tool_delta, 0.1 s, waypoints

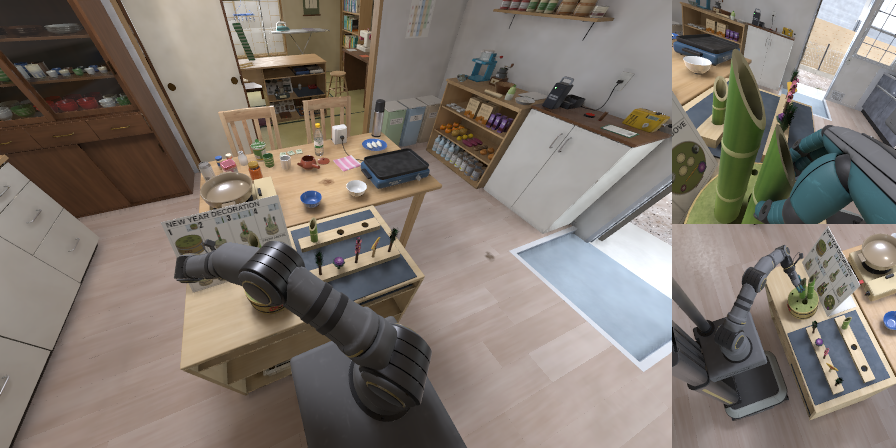R -266 648 406, -4 90 44, 99 -1 11, 28, tips 13 16 104, 18 57 105, 4 56 105. Base. Camera 847, 0 73 68, 100 0 0

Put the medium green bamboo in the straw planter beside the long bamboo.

R495500510500502500485t500516496i500490497m500494498 B501500500
